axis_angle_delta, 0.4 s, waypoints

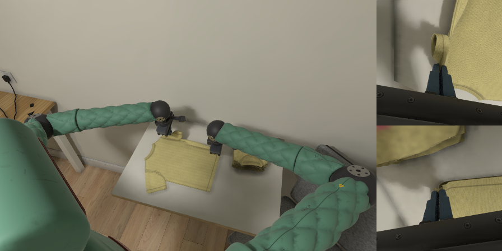R 776 -91 45, 28 4 -96, -95 -10 -28, 4. L 763 158 88, 28 3 -96, -95 -10 -29, 3. Base. Camera 47 -284 1017, 62 29 -73, 38 -92 -4

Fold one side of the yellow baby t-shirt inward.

right position: -0.9 -0.1 0.0; rotation: 0.04 -1.00 0.00 4.6
left position: -3.1 -0.3 -0.1; rotation: 0.03 -1.00 0.01 4.7; gripper: 0.0
base: 0.0 0.0 0.0
